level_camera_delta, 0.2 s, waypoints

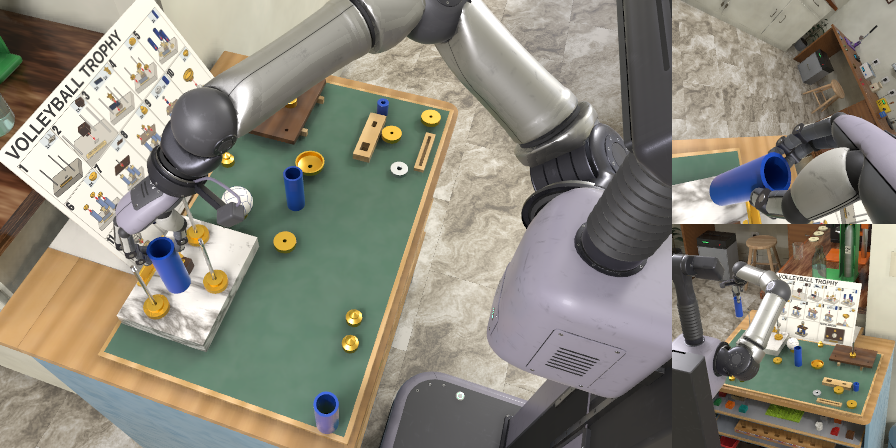R -222 595 368, 1 100 0, -94 1 -33, 27, tips 13 18 104, 20 57 106, 5 56 105, -8 36 47. Base. Camera 866, 0 83 56, 100 1 0

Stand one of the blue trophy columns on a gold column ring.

R439496527500505501485t500514496i499492498m500494498r500499501 B500500500
